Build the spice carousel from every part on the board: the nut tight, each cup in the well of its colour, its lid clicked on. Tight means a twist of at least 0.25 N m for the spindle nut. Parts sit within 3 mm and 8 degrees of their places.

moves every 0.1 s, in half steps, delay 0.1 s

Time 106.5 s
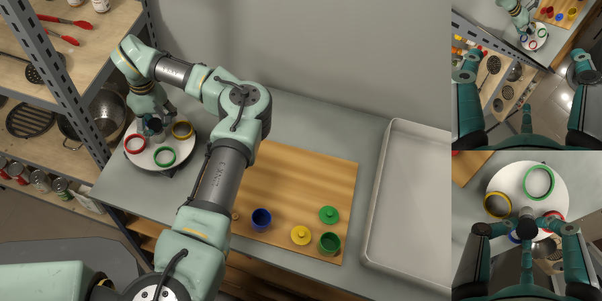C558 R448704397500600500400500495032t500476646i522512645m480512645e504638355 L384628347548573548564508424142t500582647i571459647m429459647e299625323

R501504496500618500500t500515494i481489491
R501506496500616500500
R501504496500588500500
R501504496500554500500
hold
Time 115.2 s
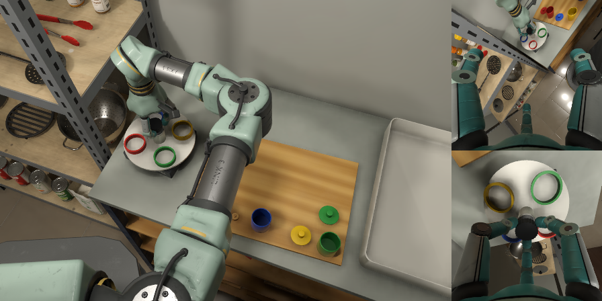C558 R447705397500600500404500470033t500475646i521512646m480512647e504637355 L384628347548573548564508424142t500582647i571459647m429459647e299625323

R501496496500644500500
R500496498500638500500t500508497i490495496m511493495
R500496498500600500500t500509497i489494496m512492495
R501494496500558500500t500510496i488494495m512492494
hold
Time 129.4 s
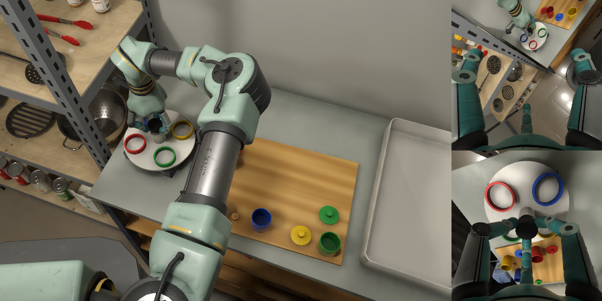C558 R448704397500600500594500534032t500476646i521511646m480512646e501623356 L384628347548573548564508424142t500582647i571459647m429459647e299625323

R500496498500646500500i483493492m516490492
R502496498500646500500
R502496498500646500500t500511495i484493493
R502496498500642498500m516491492
R502496498500616498500e500522500 Le498504500
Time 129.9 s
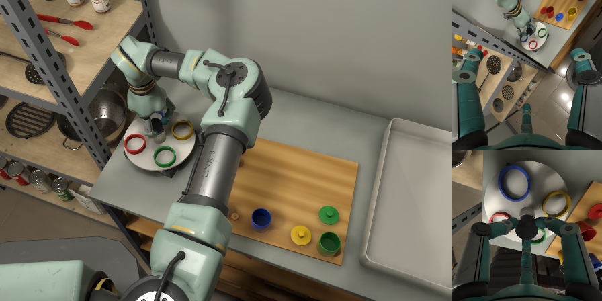C558 R448704397500600500580500439032t500476646i521512646m479512646e502626356 L384628347548573548564508424142t500582647i571459647m429459647e299625323

R502496498500588498500
R502496498502566500500t500512495i483492492m517490491
R503496496502554500500
R503496496502550500500
R503496496500548500500
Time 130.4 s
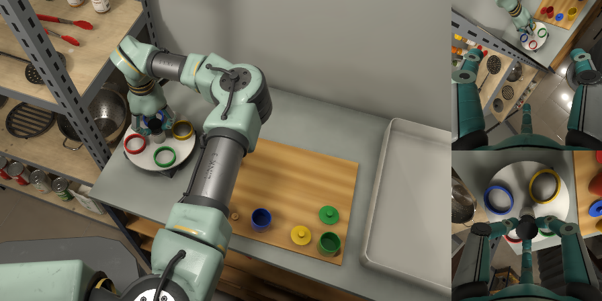C558 R448704397500600500528500404032t500476645i521512646m479512646e503629356 L383628347548573548564508424142t500582647i571459647m429459647e299625323

R502496498500548500500
R502496498500548500500
R503496496500548500500
R503496496500548500500
R503496496500548500500
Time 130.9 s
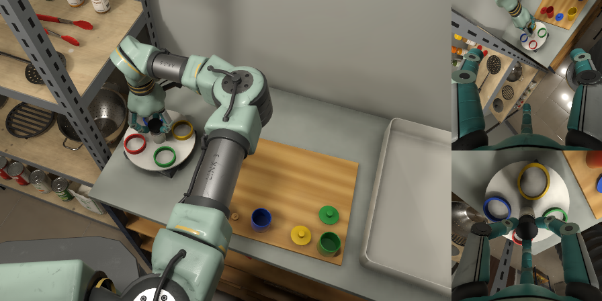C558 R448704397500600500495500400032t500476646i521512646m479512646e503630356 L383628347548573548564508424142t500582647i571459647m429459647e299625323

R502496498500548500500
R503496496500548500500
R503496496500548500500
R503496496500548500500i482493492
R503496496500548500500
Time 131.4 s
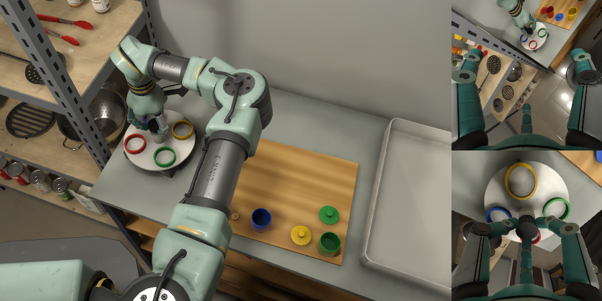C558 R448704397500600500463500407032t500476646i521512646m479512646e504632356 L383628347548573548564508424142t500582647i571459647m429459647e299625323

R503496496500548500500
R503496496500554500500
R501496496500578500500
R501496496500602500500
R501496496500600500500
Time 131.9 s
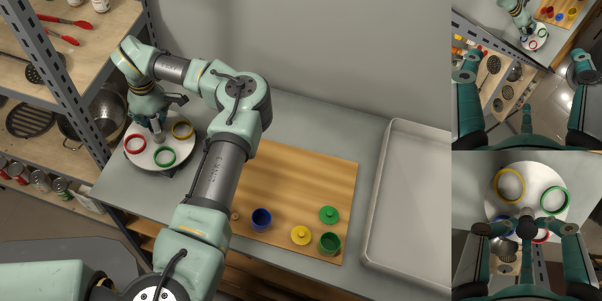C558 R448704397500600500432500427032t500476646i521512646m479512646e504634355 L383628347548573548564508424142t500582647i571459647m429459647e299625323

R503496496500582500500
R502496498500564500500
R500496498500554498500
R500496498500550498500
R501496496500552500500
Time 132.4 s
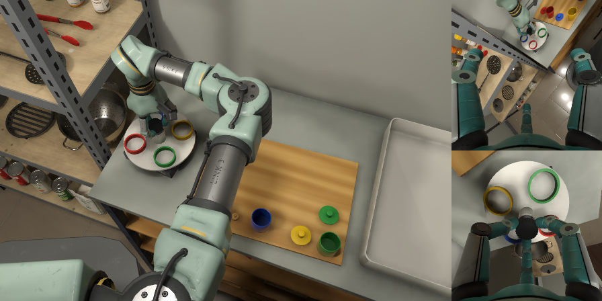C558 R448705397500600500403500475032t500476645i521512646m479512646e504637355 L384628347548573548564508424142t500582647i571459647m429459647e299625323

R501496496502576500500
R502496498502606500500
R500496498500630500500
R500496498500634500500
R500496498500600500500
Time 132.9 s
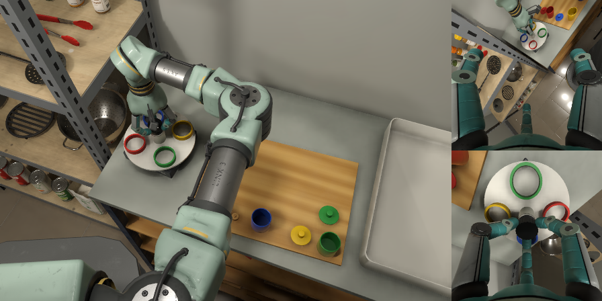C558 R448705397500600500405500531032t500476646i521512646m479512646e504640355 L384628347548573548564508424142t500582647i571459647m429459647e299625323

hold
R500496498500524500500
hold
hold
hold
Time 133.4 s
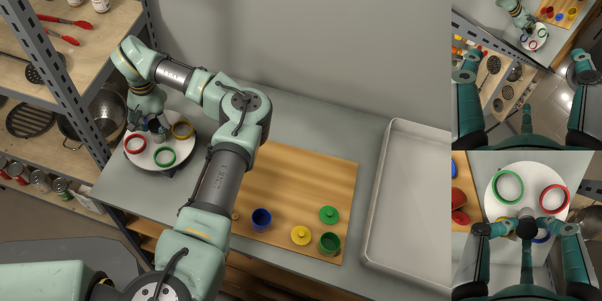C558 R448705397500600500427500568032t500476646i521512646m479512646e504642355 L384628347548573548564508424142t500582647i571459647m429459647e299625323

R503496496500486500500t500509497i486494494m514493494
R503496496500468500500t500503499i495498498m505497498
R503496496500432500500t500499500i501500500m500501500
R502496498500398500500t500498500i502501500m499501500
R500496498500372500500t500497500i503501500m498502500
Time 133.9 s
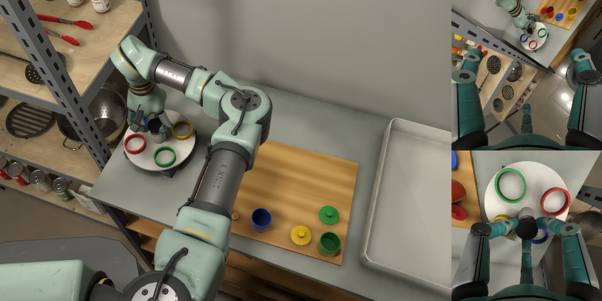C558 R448704397500600500418500557034t500475646i521513646m478512646e504641355 L383628347548573548564508424142t500582647i571459647m429459647e299625323

R501496496500360500500
R501496496500356500500
R502498498500354500500t500499500i501501500m498501500
R502498498500354500500t500499500i501501500
R502498498500354500500t500498500i501501500
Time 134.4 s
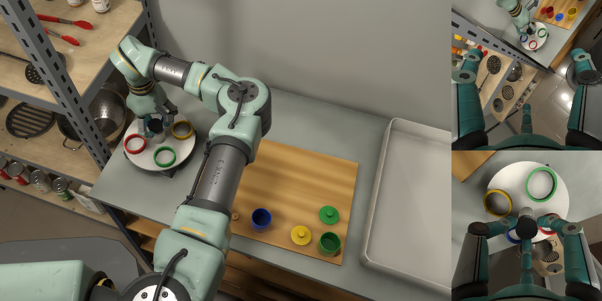C558 R448704397500600500405500469040t500472646i524514646m476514647e504636355 L384628347548573548564508424142t500582647i571459647m429459647e299625323

R500496498500354500500
R501496496500354500500i501500500
R501498496498354500500
R501498496498354500500
R500498498498354500500
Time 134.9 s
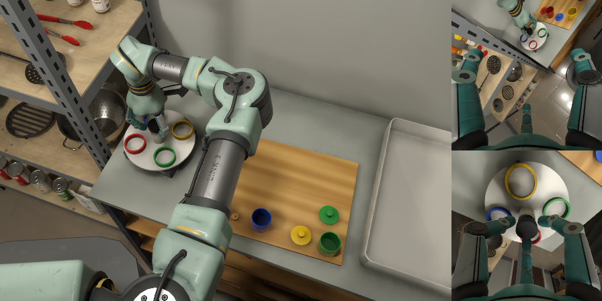C558 R448704397500600500475500403043t500470646i526515646m475515647e503631356 L384628347548573548564508424142t500582647i571459647m429459647e299625323

R502496498500354502500
R502496498500356502500
R502496498500356502500
R503498496500354500500
R502498498500354500500
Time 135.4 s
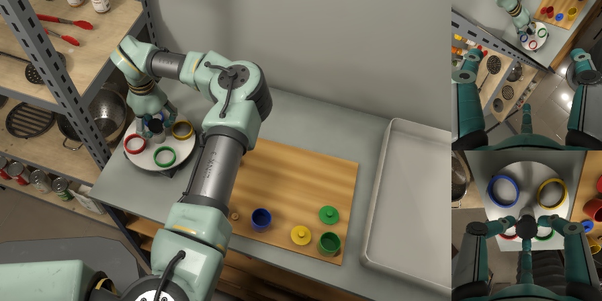C558 R448704397500600500567500426043t500470646i526515646m475515647e502627356 L384628347548573548564508424142t500582647i571459647m429459647e299625323

R503498496500354500500
R500496498500354500500
R501498496500354500500
R500498498500354500500
R502498498500354500500
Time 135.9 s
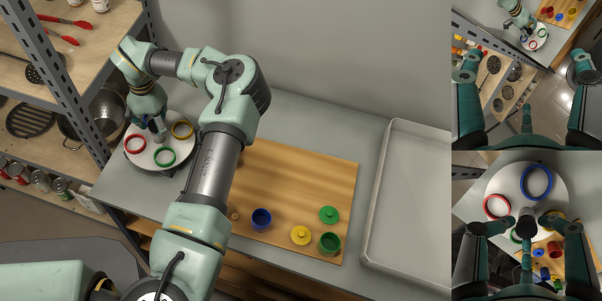C558 R448704397500600500599500517043t500470646i526515646m475515647e501623356 L384628347548573548564508424142t500582647i571459647m429459647e299625323

R502496498500354500500
R503498496500354500500
R501496496498354500500
R500498498498354500500
R500496498500362500500
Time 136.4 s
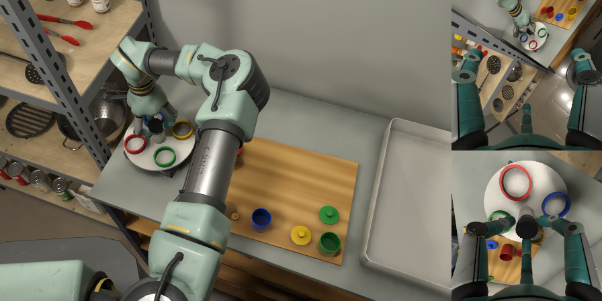C558 R448704397500600500539500592043t500470646i526515646m475515647e500621356 L384628347548573548564508424142t500582647i571459647m429459647e299625323

R502498498500400500500
R503498496500442500500
hold
hold
hold
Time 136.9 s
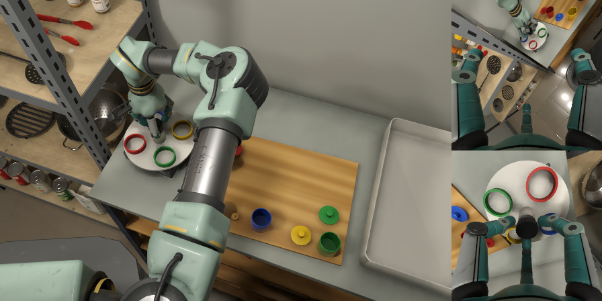C558 R448704397500600500477500597043t500470646i526515646m475515647e500619356 L384628347548573548564508424142t500582647i571459647m429459647e299625323

hold
R500498498500502502500t500503500i497498500m504498500
R500498498500506502500i496498500
R500498498500516502500t500503500m504498500
R500498498500530500500t500503501i497498500
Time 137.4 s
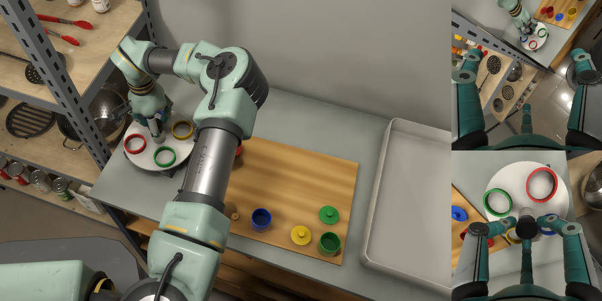C558 R448704397500600500478500597038t500473646i523513646m477513647e500619356 L383628347548573548564508424142t500582647i571459647m429459647e299625323

R500498498500562500500t500501500i497498499m504498499
R500498498500596500500t500508497i488493495m513492494
R503498496500620500500t500514493i481490490m520488489
R503498496500632500500t500513494i484492492m517488491
R501496496500636500500t500512495i485493493m515489492
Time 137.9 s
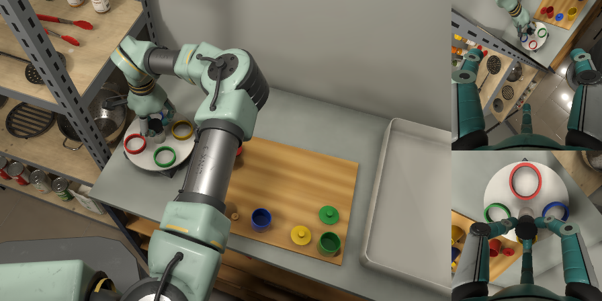C558 R448705397500600500530500595032t500475646i521511645m480513646e500621356 L384628347548573548564508424142t500582647i571459647m429459647e299625323

R501496496500638500500i484493493m515488492
R501496496500638500500t500512495
R501496496500638500500i484492492m516487491
R501496496500638500500
R500496498500638500500t500513495i483492492
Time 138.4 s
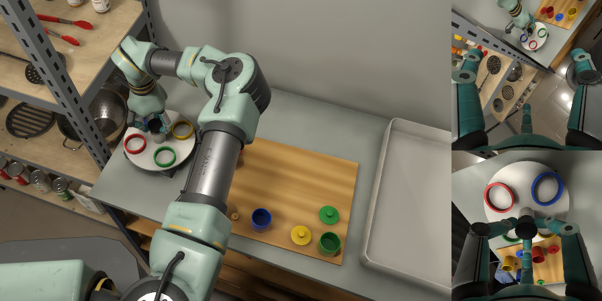C558 R448705397500600500595500532032t500475645i521511645m480513646e501623356 L384628347548573548564508424142t500582647i571459647m429459647e299625323

R500496498500636500500t500515493i480490490m519485489
R500496498500636500500t500517492i478489488m521484487
R500496498500638500500t500518492
R498496498500638500500m522484487
R500496498500638500500m522483486
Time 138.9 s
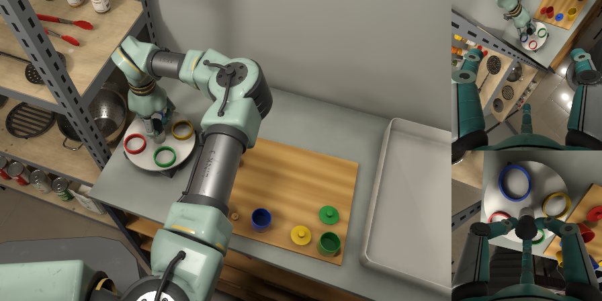C558 R448705397499600500582500442032t500475645i520511645m480513646e502626356 L384628347548573548564508424142t500582647i571459647m429459647e299625323

R500496498500638500500
R500496498500638500500
R500496498500630500500
R500496498500596500500
R500496498500556500500t500517492m521483487
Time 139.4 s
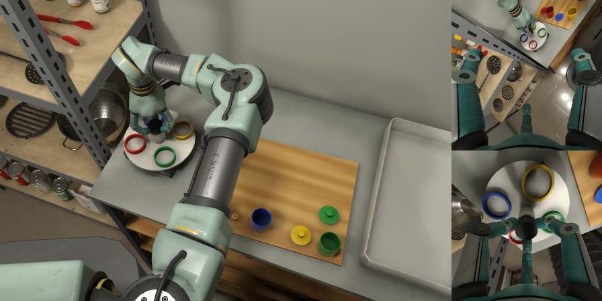C558 R448705397499600500504500400032t500476645i520511645m480513646e503629356 L384628347548573548564508424142t500582647i571459647m429459647e299625323

hold
hold
hold
hold
R500498500500512500500t500520490i475486485m525481483
R500500500500524500500t500523488i472485482m528479480
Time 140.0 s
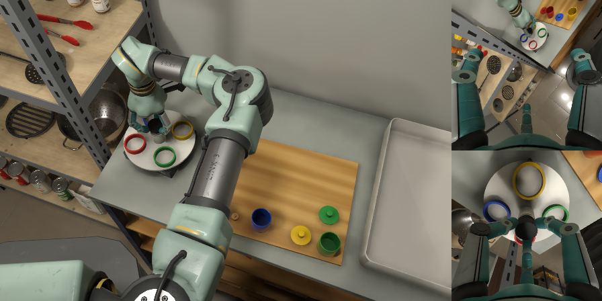C558 R448705397499600500487500401032t500476645i520511645m480512646e503630356 L384628347548573548564508424142t500582647i571459647m429459647e299625323

R500500500500542500500i471484481
R500500498500554500500t500523488m528479479
R500500498500564500500m528478479
R500500498500568500500
R500500498500570500500
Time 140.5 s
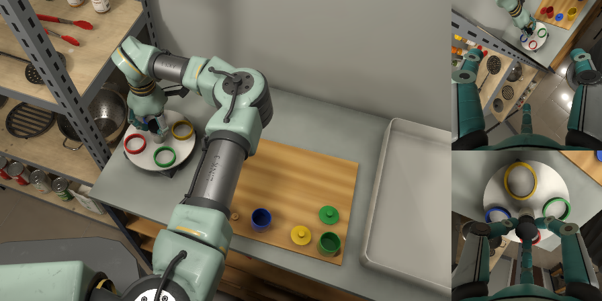C558 R448705397499600500461499408031t500476645i520511645m480512646e503631356 L384628347548573548564508424142t500582647i571459647m429459647e299625323

R500500498500570498500
R500500498500570498500
R500500498500570500500
R502500498500570500500
R502500498500570500500
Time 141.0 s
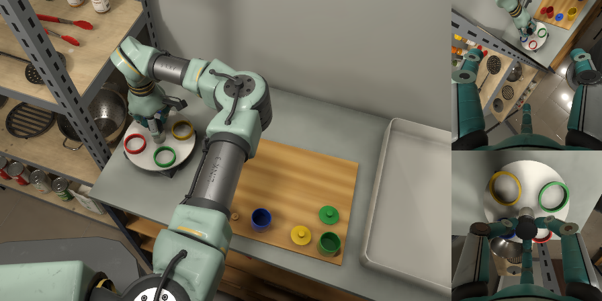C558 R447705397500600500424500435031t500476645i521511645m481512645e504633356 L384628347548573548564508424142t500582647i571459647m429459647e299625323

R502500498500570500500
R502500498500570500500t500524488i469486481m526477480
R502500498500570500500e496526499
R502500498500568500500
R502500498500556500500i468488481m525475480
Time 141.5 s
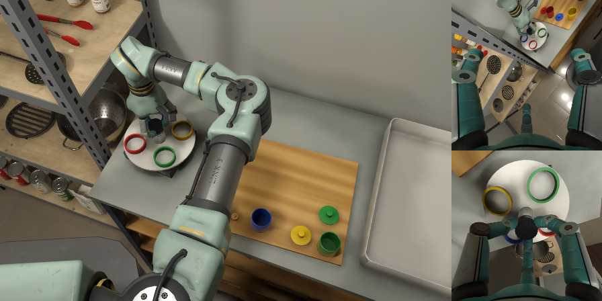C558 R447705397500600500403500477031t500476645i521509645m482513645e504636355 L383628347548573548564508424142t500582647i571459647m429459647e299625323

R502500498500544500500
R503498496500532500500i467489481m523474481
R503498496500528500500
R502498498500500500500
R502498498500492500500
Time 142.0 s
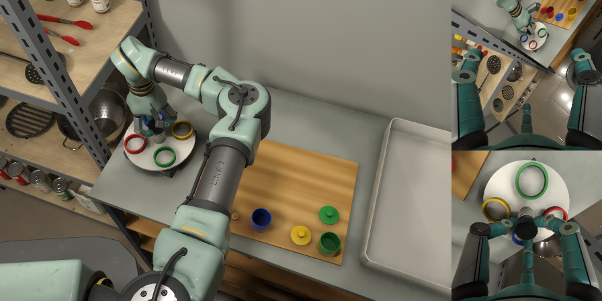C558 R447705397500600500400500507031t500476645i522509645m482514645e504638355 L383628347548573548564508424142t500582647i571459647m429459647e299625322

Ri467490481m523473481
hold
hold
R502498498500512500500
R502498498500524500500
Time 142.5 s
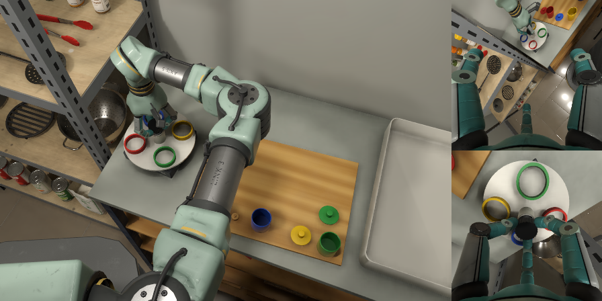C558 R447705397500600500400500503031t500476645i521510645m481513646e504638355 L383628347548573548564508424142t500582647i571459647m429459647e299625322

R502498498500534500500i468490481m523473480
R502498498500540500500
R502498498500540500500
R502498498500540500500i468491482m522472480
R502498498500532500500
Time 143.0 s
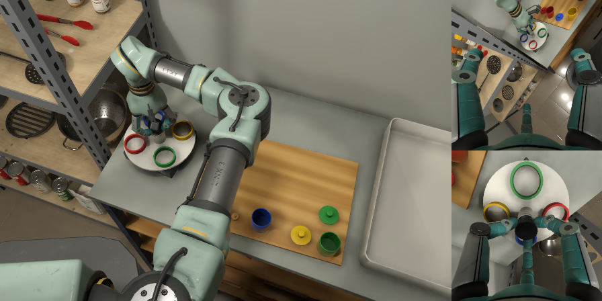C558 R447705397500600500402500522031t500476645i521509645m482513645e504639355 L383628347548573548564508424142t500582647i571459647m429459647e299625322

R502498498500526500500
R502498498500520500500
R502498498500494500500i467493482m521471480
hold
hold
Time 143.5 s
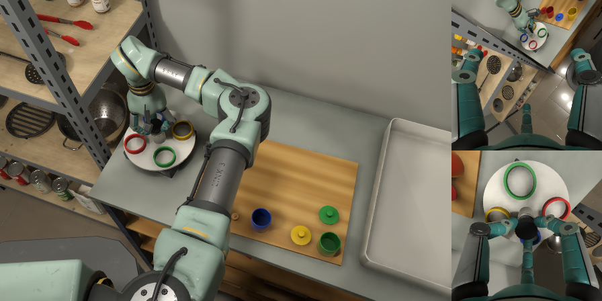C558 R447705397500600500406500535031t500476645i521509645m482513645e504640355 L383628347548573548564508424142t500582647i571459647m429459647e299625322

hold
R502498498
R502498498500506500500
R502498498500512500500
R502498498500520500500
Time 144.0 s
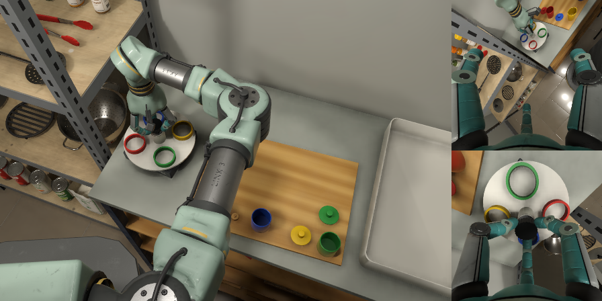C558 R447705397500600500405500530031t500476645i520510645m481512645e504640355 L383628347548573548564508424142t500582647i571459647m429459647e299625322

R502498498500522500500
R502498498500524500500
R502498498500526500500
R502498498500522500500i468494482m521470479
R502498498500516500500
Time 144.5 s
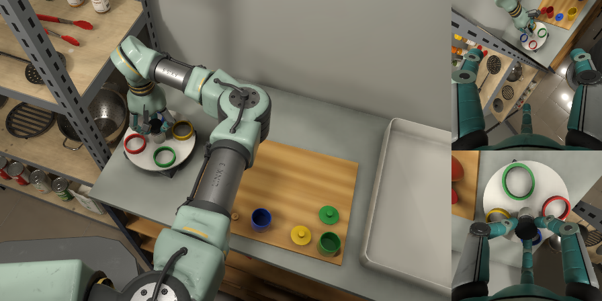C558 R447705397500600500409500541031t500476645i521510645m481513645e504640355 L383628347548573548564508424142t500582647i571459647m429459647e299625322

hold
R502498498500498500500
hold
hold
hold
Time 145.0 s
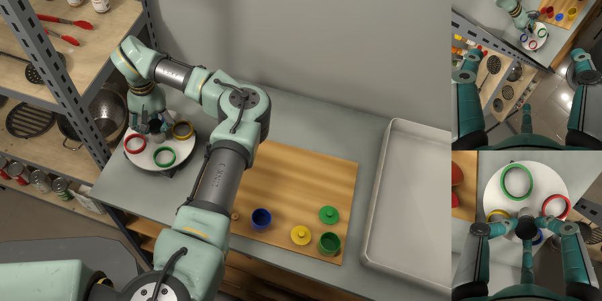C558 R447705397500600499410500544031t500476645i521510645m481512645e504641355 L383628347548573548564508424142t500582647i571459647m429459647e299625322

Rt501524487i468494482m521469479
Rt500514494i481495492m516483490
R502496498t500501500i498500500m501498500
R502494498t500499500i501501500m499501500
R503492496t500498500i501502500m497501500
R503486496t500497500i502502500m497500500
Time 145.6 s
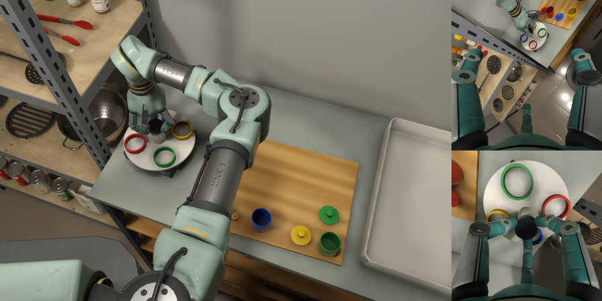C558 R447705397500600499410500543035t500474646i523510646m480514646e504640355 L383628347548573548564508424142t500582647i571459647m429459647e299625322

R503472496502500500500t500493500i506505500m492503500
R513458486508494501500t500487501i513509500m486506500
R533448465522486504500i511508500
R557448445538478503500i507505500
R577462427555470500500
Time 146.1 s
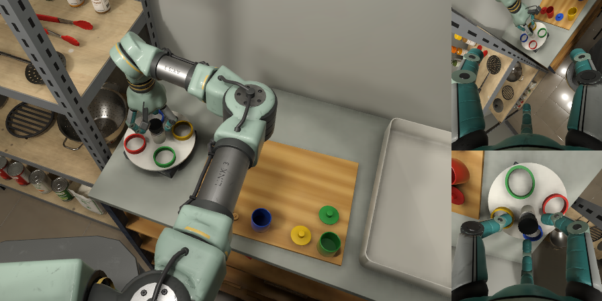C558 R449700396499600503409498542060t500462646i533518646m468519646e508638354 L383628347548573548564508424142t500582647i571459647m429459647e299625322

R589478415562464497500t500499500
R602492399557454488500
R612500388543446477500
R621508382516438468500
R626512381488432463500
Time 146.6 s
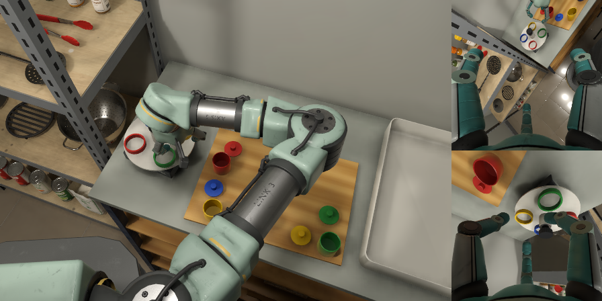C558 R467695381498592539401492514066t500459647i536520646m465521646e535636338 L384628347548573548564508424142t500582647i571459647m429459647e299625322

R630516381468430464500
R630518381459430468500
R632522382459430478500
R631526384465432490500
R624532389480440498500
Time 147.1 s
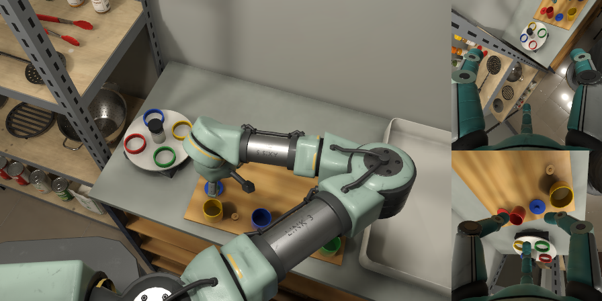C558 R493699357503597525406512467066t500459647i536520646m465520646e555631315 L384628347548573548564508424142t500582647i571459647m429459647e299625322

R611540396495450503500
R582546421504464503500
R552544449504478501500
R525532474502488498500
hold
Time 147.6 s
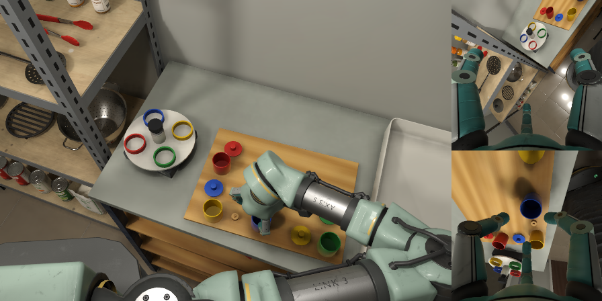C558 R513707339496598519422509438066t500459647i536520646m465520646e566632283 L384628346548573548564508424142t500582647i571459647m429459647e299625322

hold
hold
R499498496
hold
hold
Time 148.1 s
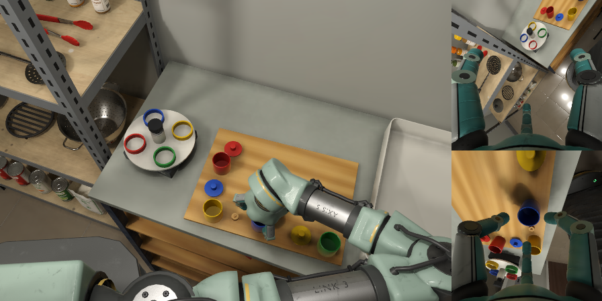C558 R515710338497598519424510436066t500459647i536520646m465520646e567632281 L384628347548573548564508424142t500582647i571459647m429459647e299625322

hold
R496498499
hold
R496498499
hold
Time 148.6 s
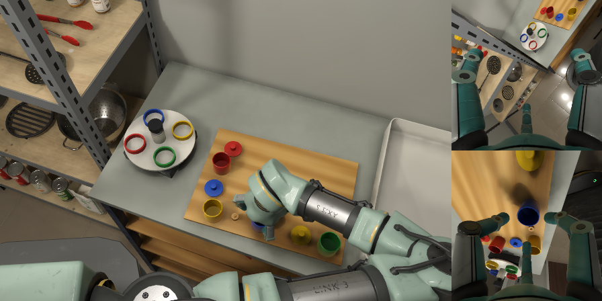C558 R514710338497598519424510436066t500459647i536520646m465520646e567632281 L384628347548573548564508424142t500582647i571459647m429459647e299625322

hold
hold
R500510500500498500500
R502524502
R502544502502496500500
R502554502
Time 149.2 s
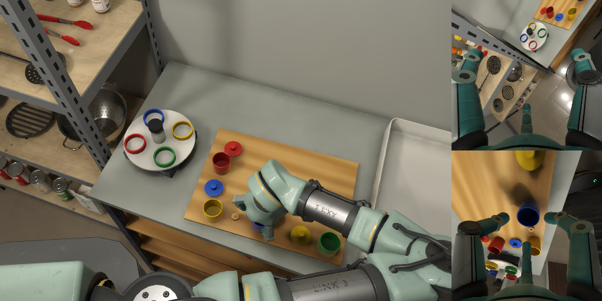C558 R514711338496598519424510436066t500459647i536520646m465520646e566633282 L384628347548573548564508424142t500582647i571459647m429459647e299625322

R500552500
R498542498
R498526498500500500500
hold
hold
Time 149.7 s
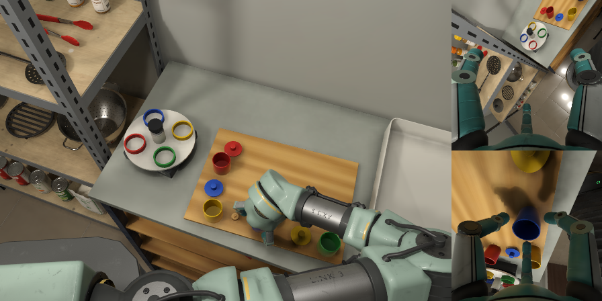C558 R515721339496598520425510435066t500459647i536520646m465520646e566635285 L384628347548573548564508424142t500582647i571459647m429459647e299625322

hold
hold
Rt500504500i497499500m503498500
Rt500512500i490495500m510494500
Rt500512500
Rt500505500i491495500m509495500
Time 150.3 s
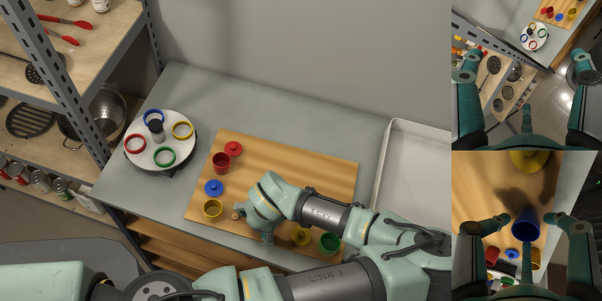C558 R514722339496598519425510435059t500464647i533519646m468519646e566635286 L384628347548573548564508424142t500582647i571459647m429459647e299625322

Rt500504500i497498500m504498500
Rt500502500i499499500m501499500
Rt500506498i495497498m505497498
R500498498t500509497i491495497m509495497
R500496498t500508497
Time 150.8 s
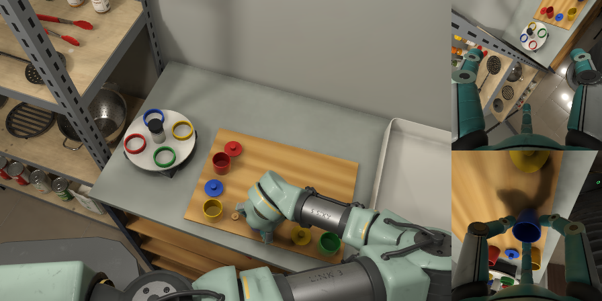C558 R514722339496598519425510435044t500471647i527515646m474515646e566635286 L384628347548573548564508424142t500582647i571459647m429459647e299625322

R500484498i491495497m509495497
R498466500
R488440510500496500500
R474420522500492500500
R453412544500486500500e490482557
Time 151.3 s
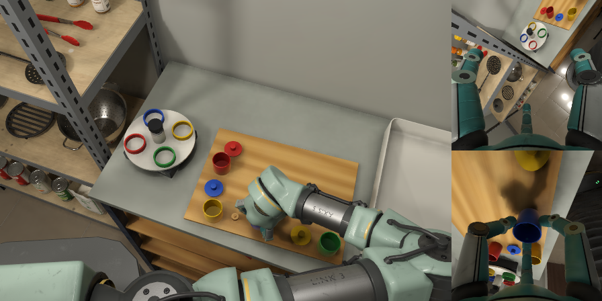C558 R514716340496598519425510434043t500472646i527515646m474515646e566634285 L384628347548573548564508424142t500582647i571459647m429459647e299625322

R434414563498482500500
R418424581498478498500
R410436589498476498500
R405448594498472498500
R403454596498472500500e431472634
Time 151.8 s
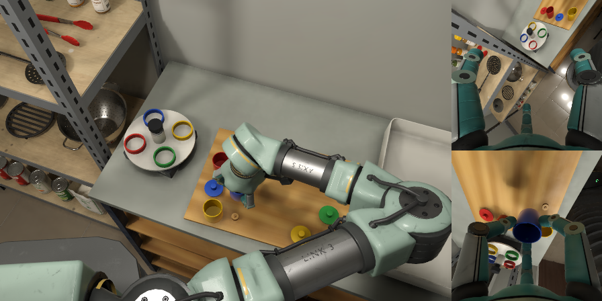C558 R500701354494598518435510425043t500472646i527515646m474515646e562630301 L384628347548573548564508424142t500582647i571459647m429459647e299625322

R401460596498470500500
R401462598500470500500
R401462598500468500500
R401464598500468500500
R401464598500468500500
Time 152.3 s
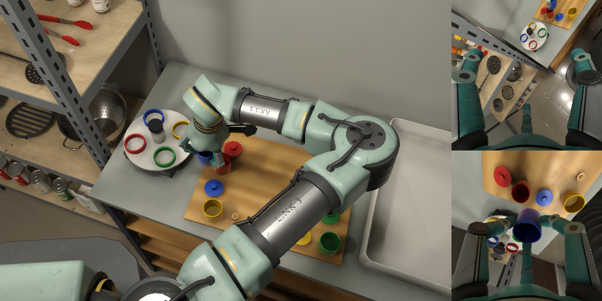C558 R481694373491599515452509413043t500472646i527515646m474515646e547625326 L384628347548573548564508424142t500582647i571459647m429459647e299625323

R401466598500468500500
R401468598500470500500
R400472600502470500500
R400478600502472500500
R400486600502474500500
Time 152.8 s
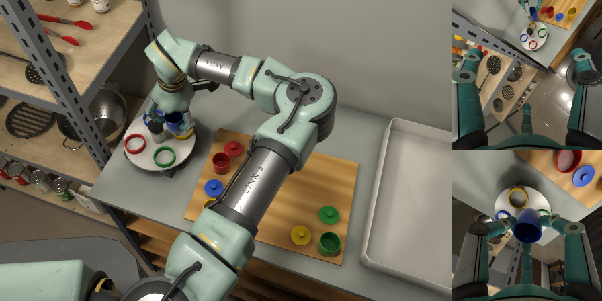C558 R461688394488599512472508404043t500472646i527515646m474515646e527622344 L384628347548573548564508424142t500582647i571459647m429459647e299625323

R403508594502478500500
R411532587502480500500
R434566563502484500500
R460588539
R485590516502494500500
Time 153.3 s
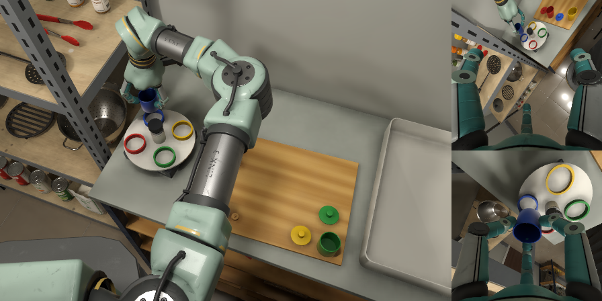C558 R443694411487599510486508401043t500472646i527515646m474515646e503624356 L383628347548573548564508424142t500582647i571459647m429459647e299625323

R497574504
R502544498
hold
hold
R500500498
